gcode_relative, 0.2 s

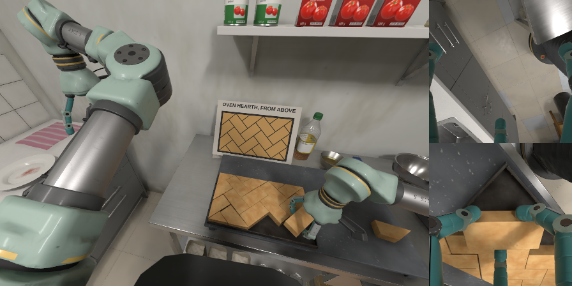R 380 -247 114, 5 4 -100, -19 98 3, 57, tips 0 -36 146, 28 13 145, -36 21 147. L 485 433 379, 0 0 -100, 0 -100 0, 142, tips 0 82 147, 71 -41 147, -71 -41 147. Base. Camera 112 11 627, 77 11 -63, 14 -99 0

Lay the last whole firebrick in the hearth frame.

T1 G91 G1 X-0.4 Y0.5 Z-1.3 A0.1 B-0.4 C-0.8 S42.2
